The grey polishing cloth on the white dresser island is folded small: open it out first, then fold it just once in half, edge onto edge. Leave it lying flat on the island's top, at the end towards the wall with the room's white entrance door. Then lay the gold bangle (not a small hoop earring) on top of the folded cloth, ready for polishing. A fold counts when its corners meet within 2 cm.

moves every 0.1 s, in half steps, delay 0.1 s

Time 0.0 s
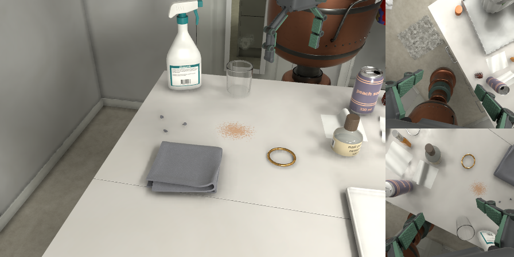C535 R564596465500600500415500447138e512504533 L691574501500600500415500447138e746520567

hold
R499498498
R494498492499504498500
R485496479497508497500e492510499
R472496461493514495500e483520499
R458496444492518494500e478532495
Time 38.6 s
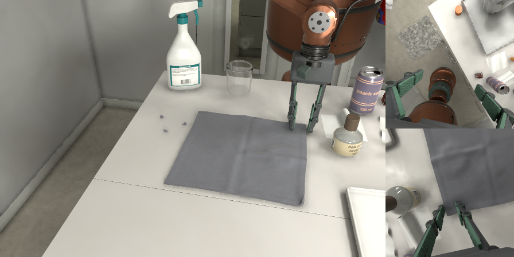C535 R572636446497599490403499525026e510536506 L691574501500600500415500447138e746520567

R501506502500500500490
R501506502499500498490
R501508502500500497490
R501508502500500497490
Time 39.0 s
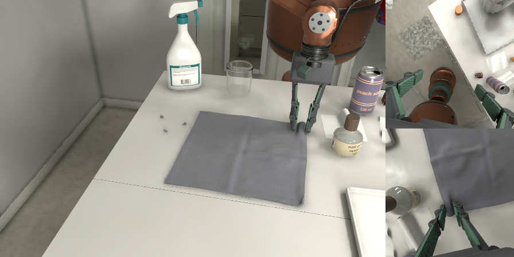C535 R572636446497599490403499525018e510536506 L691574501500600500415500447138e746520567

R503506500502500499493
R503506500500500500494
R503504500500500500495
hold
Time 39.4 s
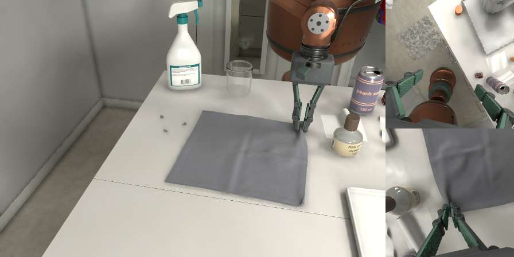C535 R572636446497599490403499525008e510537506 L691574501500600500415500447138e746520567

hold
hold
R495486504
R488464505
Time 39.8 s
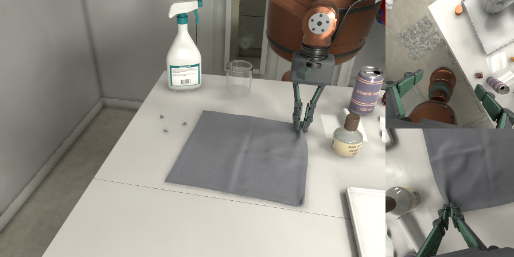C535 R572636446497599490403499525008e510536506 L691574501500600500415500447138e746520567

R475438508
R465420511
R453414516
R443414520
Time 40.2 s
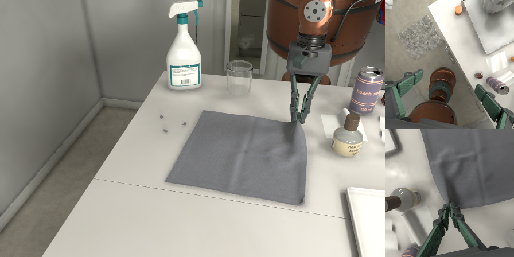C535 R567626448497599489403500525007e506531514 L691574501500600500415500447138e746520567

R429420521e469466574
R420426523502502499500
R413442527
R407456530
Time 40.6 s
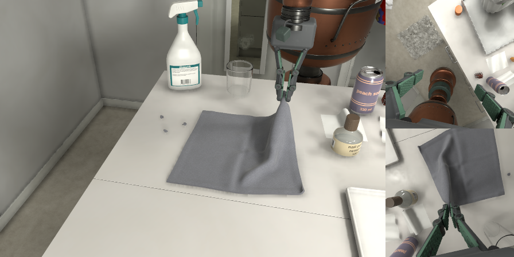C535 R555612451498599490403501526007e501525528 L691574501500600500415500447138e746520567

R400474530501502502500
R397488530
R397508530501504502500
R403526531
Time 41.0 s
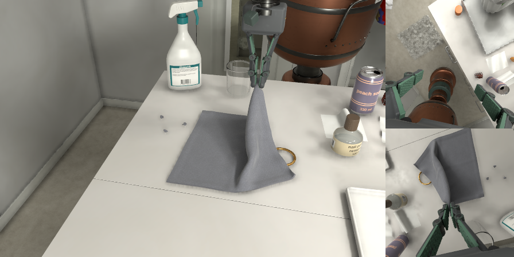C535 R536608457498599490404501527007e498520541 L691574501500600500415500447138e746520567

R407546530
R414558526498502501500
R423572524e497498521
R433580520
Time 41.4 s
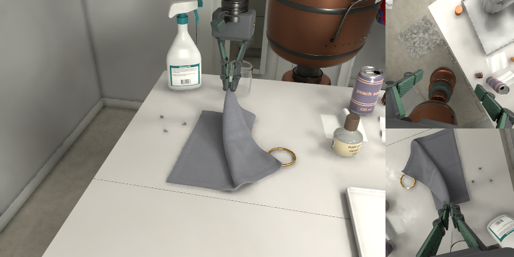C535 R520618462498600490404500528007e497518548 L691574501500600500415500447138e746520567

R451580516
R465572511
R480554507
R487536506
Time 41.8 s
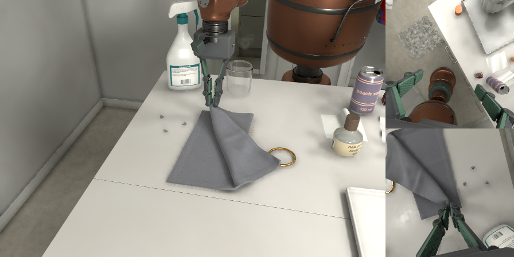C535 R513631464497600490404500528007e497519546 L691574501500600500415500447138e746520567

R493518504
hold
hold
hold
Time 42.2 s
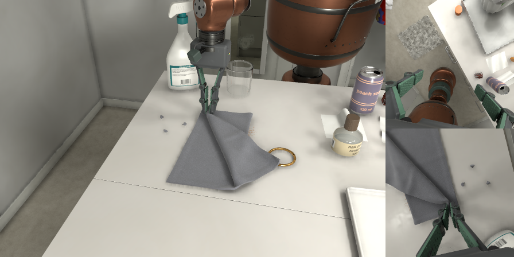C535 R512633464497599490404500528007e497519545 L691574501500600500415500447138e746520567

R500496500500500500510
R500494500500500500520
R500492500
R501488502500500500519
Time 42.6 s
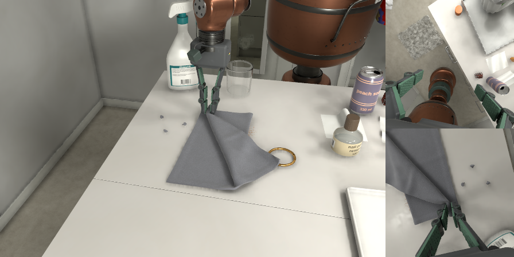C535 R512633464497599490404500528018e497519545 L691574501500600500415500447138e746520567

R501460502
R503430500500500500506
R509410489500498500500e495498531
R522414476
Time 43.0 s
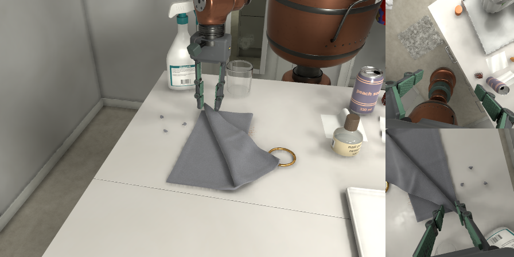C535 R512623464497599490404500528036e497517550 L691574501500600500415500447138e746520567

R541442449500492500500
R558474427503488500500
R574498411503484500500
R578508404500484500500
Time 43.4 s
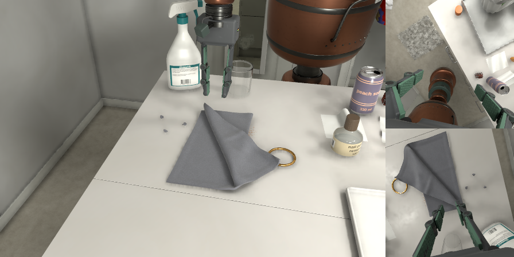C535 R519616455498599490403500523036e498521541 L691574501500600500415500447138e746520567

R580510403498484501500
R580510403497482500500
R582510401500482500500
R582512401500482500500
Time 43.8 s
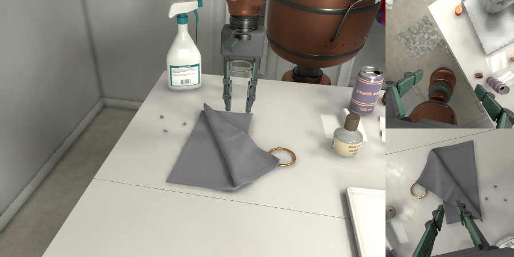C535 R535618436499600490401500512036e502527522 L691574501500600500415500447138e746520567

R583512400498484501500
R582512401497484500500
R582510401497484500500
R577510408497484500500e565534416
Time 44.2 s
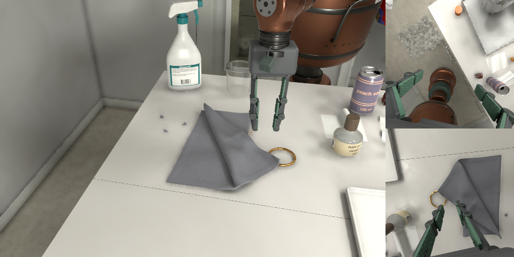C535 R547620421500600491400500503036e512536505 L691574501500600500415500447138e746520567

R555506435e548522443
hold
hold
hold
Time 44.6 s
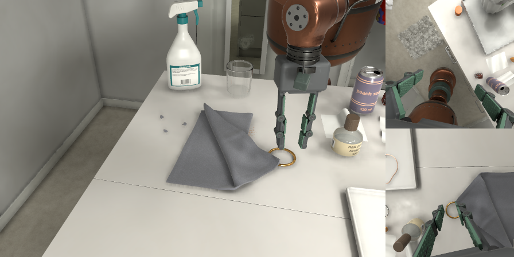C535 R556621410500600490400500498036e518538497 L691574500500600500415500447138e746520567

hold
R487510498500512500500
R472518495500526500500
R458524494500538500500
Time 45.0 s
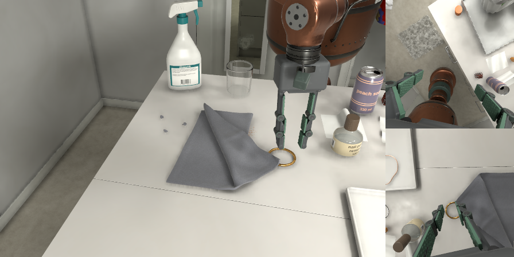C535 R554622410499599490400500504036e518539497 L691574501500600500415500447138e746520567

R455524494499542498500
R458524494500542500500
R464526494500540500500
R472538495500530500500
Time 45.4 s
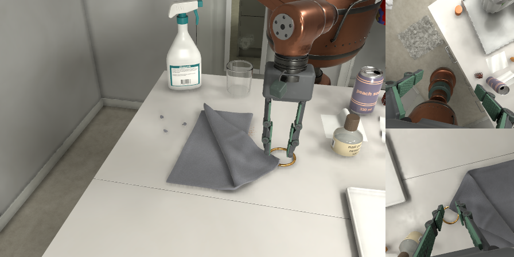C535 R547626409498599490403500525036e517540497 L691574501500600500415500447138e746520567

R479550497
R489550499500506500500
R496542501
R501524502
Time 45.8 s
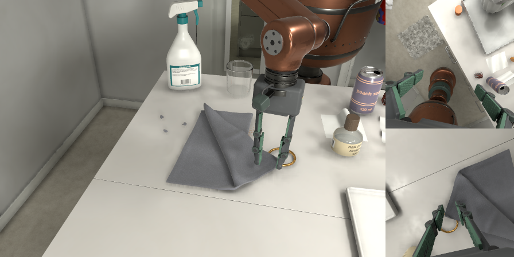C535 R544635408497600491406500535036e518543496 L691574501500600500415500447138e746520567

R501510502498500501488
R497502503
R491504505500500500490
R487504506500500500490
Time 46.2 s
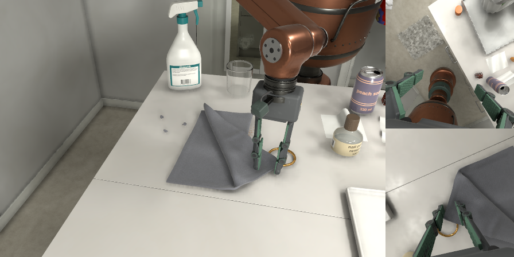C535 R543636408496599490407500536028e518543496 L691574501500600500415500447138e746520567

R487504506499500498490
R484504506500500500490
R484504506500500500491
R488504505500500500493
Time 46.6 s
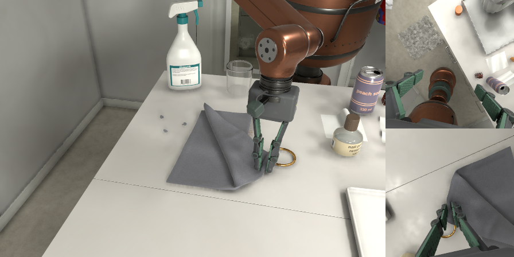C535 R541636409496599490407500536010e517543497 L691574501500600500415500447138e746520567

R493504504500500500495
hold
hold
hold
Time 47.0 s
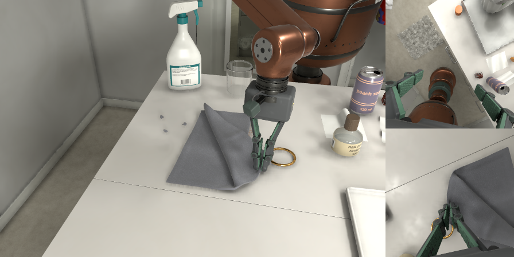C535 R540636410496599490407500536005e516542497 L691574501500600500415500447138e746520567

R494482500500498500490
R486462499500496500500
R473432496497490500500
R462416496497486500500
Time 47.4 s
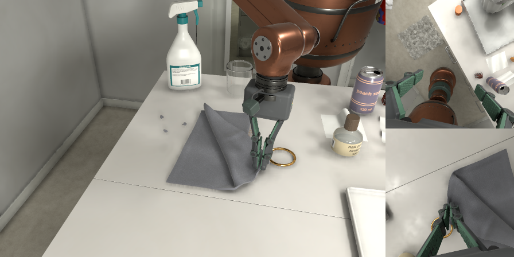C535 R538631409497599490406500534004e515541499 L691574501500600500415500447138e746520567

R448408492497482500500
R437414488498480501500
R425428486498476501500
R415442483496472501500
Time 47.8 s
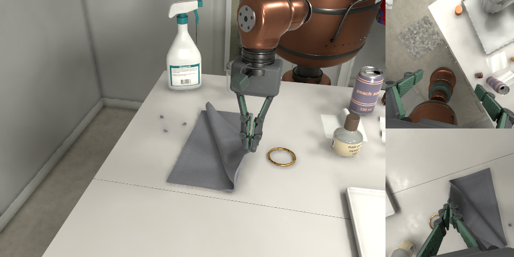C535 R530618408498599488403501524004e513537503 L691574501500600500415500447138e746520567

R405464484496468501500
R399486484494466502500
R402514484494466502500
R408538484494468502500
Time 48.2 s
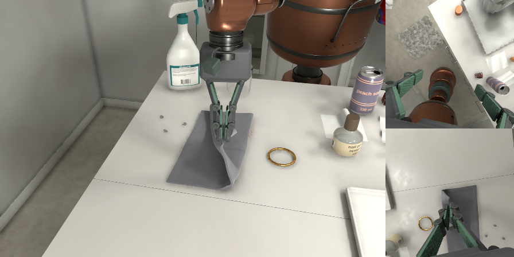C535 R513612405500599485400501506004e512537504 L691574501500600500415500447138e746520567

R419562488496476501500
R431574490496484501500e512526477
R447578493
R462574493498496501500
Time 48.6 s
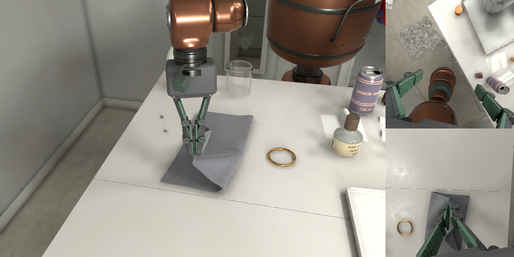C535 R499623403502599483400501492004e514542500 L691574501500600500415500447138e746520567

R476556497
R486540499
R493518501
hold
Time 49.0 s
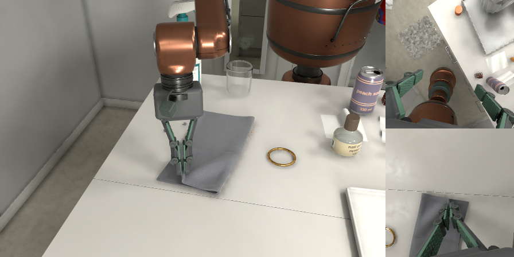C535 R495633402502599483400500491004e515546497 L691574501500600500415500447138e746520567

hold
hold
hold
R501496502500500500511
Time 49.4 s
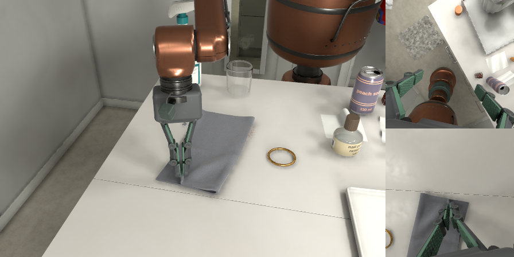C535 R495633402502599483400500491004e515546498 L691574501500600500415500447138e746520567

R501494502500500500525
R501492502
R500484500500500500522
R500448500
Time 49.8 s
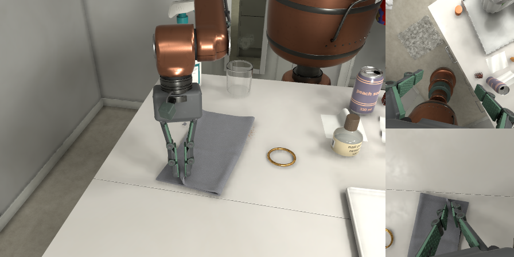C535 R495632402502599483400500491026e515545498 L691574501500600500415500447138e746520567

R501406502500500500510
R504376505
R510378515
R527410532503508500500
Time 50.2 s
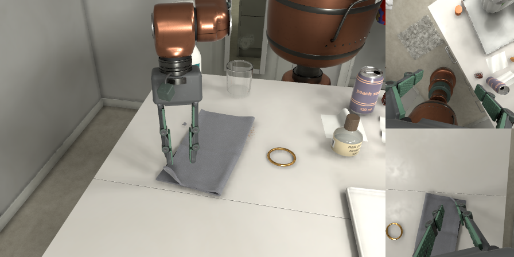C535 R495617402502598483400500491036e513539501 L691574501500600500415500447138e746520567

R548450556504518499500
R569488581507526499500
R580508597507530499500
R588522606509532498500
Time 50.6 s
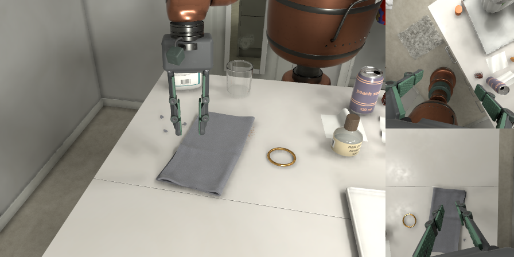C535 R503608412500599485400500502036e506531513 L691574501500600500415500447138e746520567

R586526600509530498500
R561520571509522498500
R532510538
hold
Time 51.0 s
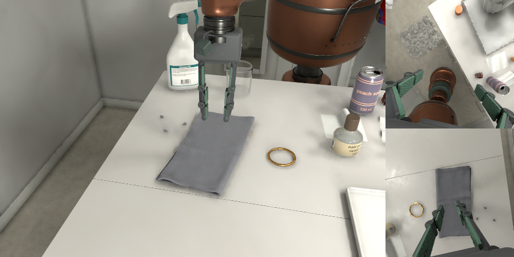C535 R517612427497599489402499518036e503527521 L691574501500600500415500447138e746520567

hold
hold
R538506492502498499512
R574514482504496499524
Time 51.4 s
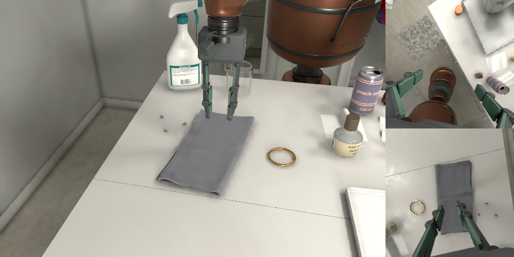C535 R517612428498599490402500518037e503527521 L691574501500600500415500447138e746520567

R606520473
R610522472506496500529
R610520472504496499500
R610520475506496498524
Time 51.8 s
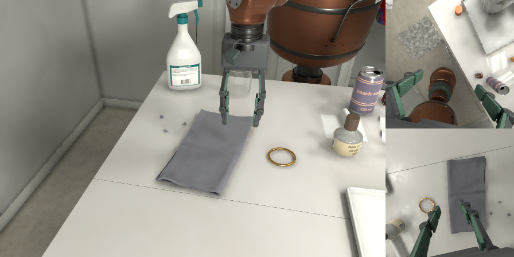C535 R536616423499600493401500516069e508533511 L691574501500600500415500447138e746520567

R609520473506496498500e543528437
R604520474504496499500e546522440
R574512482503496500500e535514457
hold
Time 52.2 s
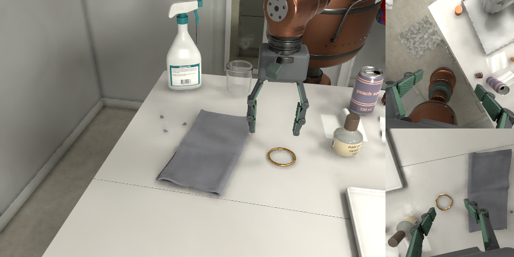C535 R552619418500600496401500514084e515537500 L691574501500600500415500447138e746520567

hold
hold
hold
R500522500
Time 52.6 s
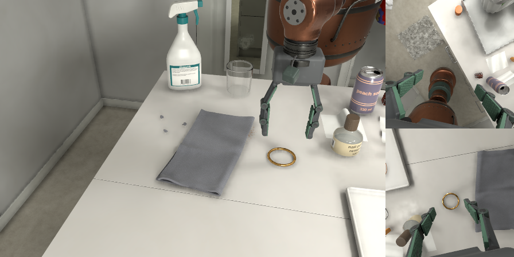C535 R554620418499600496401500513084e516537500 L691574501500600500415500447138e746520567

R498542501
R494560502
R493562501
R496554501
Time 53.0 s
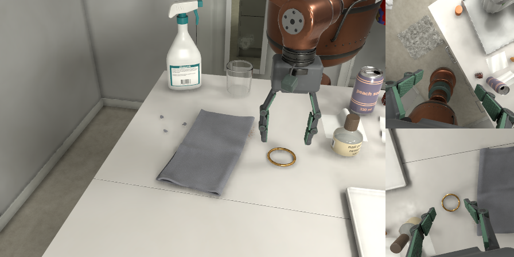C535 R554628418499600496401500513084e516540498 L691574501500600500415500447138e746520567

R498548501
R500540500
R500536500500500500490
R500524500
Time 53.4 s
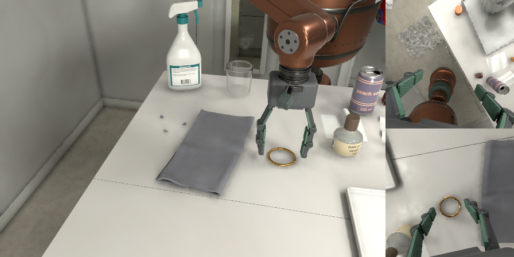C535 R553636418499600497401500513084e517542497 L691574501500600500415500447138e746520567

R501510502500500500482
R500498503
R500498503500500500485
hold
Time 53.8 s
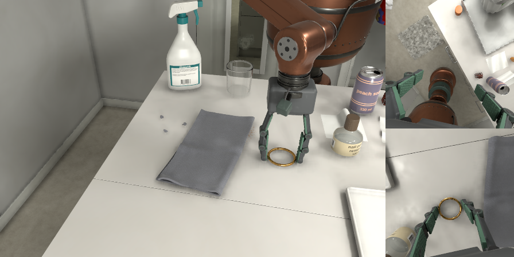C535 R554637418500600497401500513067e517542497 L691574501500600500415500447138e746520567

hold
R500500500500500500492
R500500500500500500490
hold
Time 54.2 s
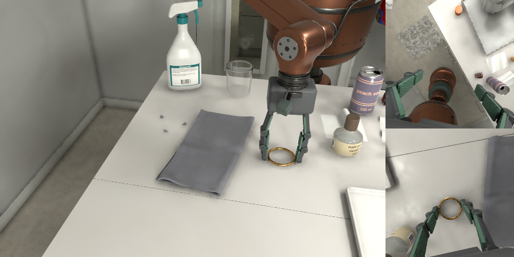C535 R554637418500600497401500513066e517542497 L691574501500600500415500447138e746520567

hold
R500498500
hold
hold
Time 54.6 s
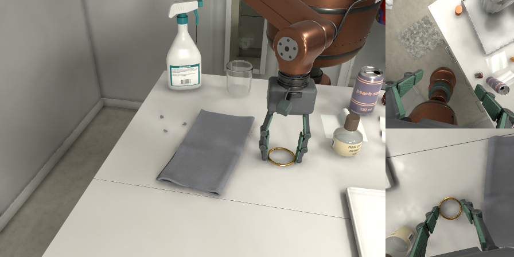C535 R554637418499600497401500513066e517542497 L691574501500600500415500447138e746520567

R498462501
R493428504
R474414509
R449432520502502499500
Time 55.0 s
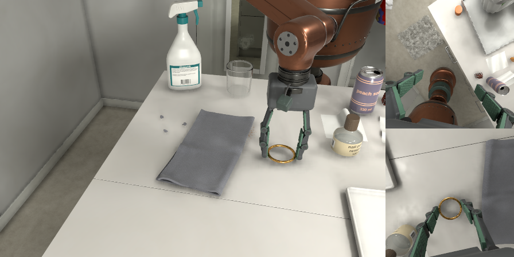C535 R553630418500600496401500513066e515539499 L691574501500600500415500447138e746520567

R417462529502504499500
R392480534502506499500
R378494539503506500500
R375496541503508500500
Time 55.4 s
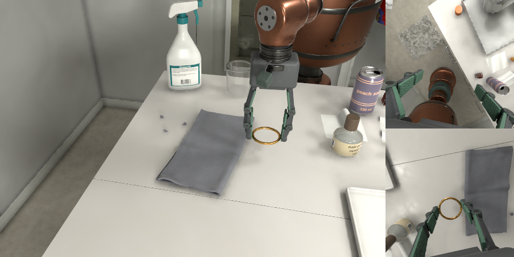C535 R538623423500600497401501515066e509534508 L691574501500600500415500447138e746520567

R379502540
R389508537501506502500
R413526530501504502500
R439544521
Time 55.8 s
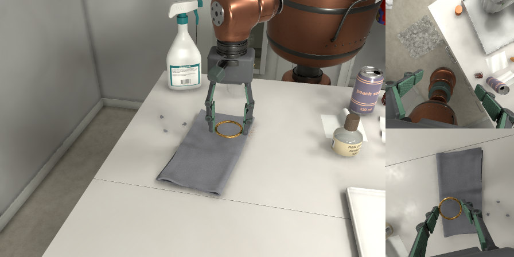C535 R516624430500600498402500519066e505530516 L691574501500600500415500447138e746520567

R468554512
R487552506
R498536501
R501524502
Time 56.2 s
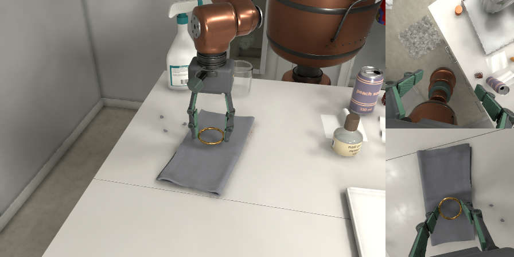C535 R512632431500600499402500520066e505532515 L691574501500600500415500447138e746520567

hold
hold
hold
R500500500500500500506
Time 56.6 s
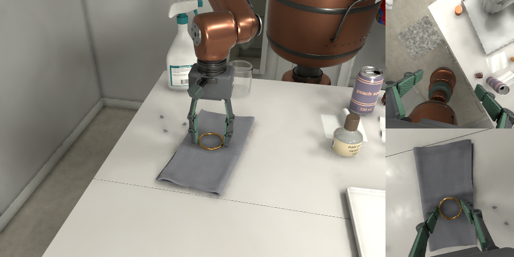C535 R512634431500600498402500520066e505532514 L691574501500600500415500447138e746520567

hold
R500500500499500498510
R501500502499500498507
hold
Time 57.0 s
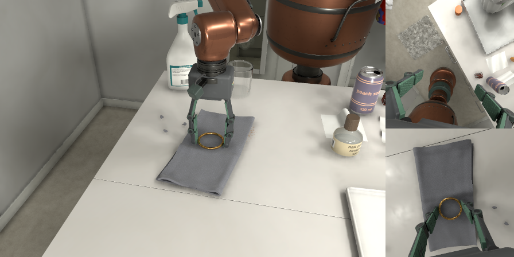C535 R512635431500600498402500520073e505532515 L691574501500600500415500447138e746520567

hold
R500498500500500500511
hold
hold
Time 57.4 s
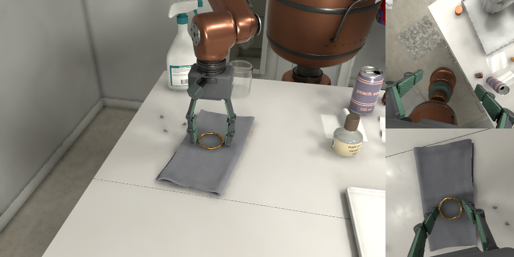C535 R512635431500600498402501520074e505532515 L691574501500600500415500447138e746520567

hold
R501494502
R501466502
R501434502
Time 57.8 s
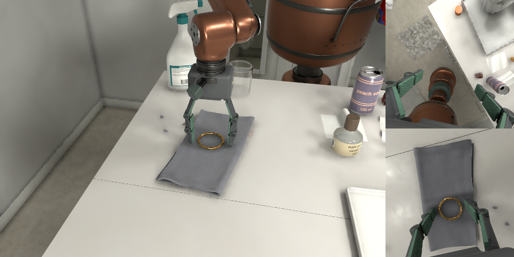C535 R512634431500600498402501520084e505532515 L691574501500600500415500447138e746520567

R503410503
R506404508
R515404514
R524404519e488486532
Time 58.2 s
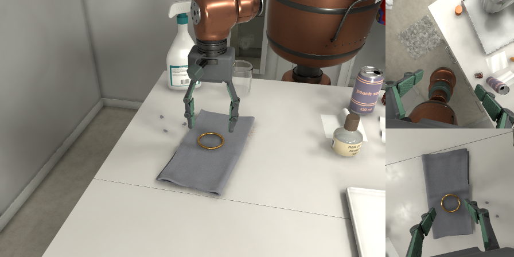C535 R513618432500600497402501520084e504527520 L691574501500600500415500447138e746520567

R536404530
R544404539
R550404544
R548410543
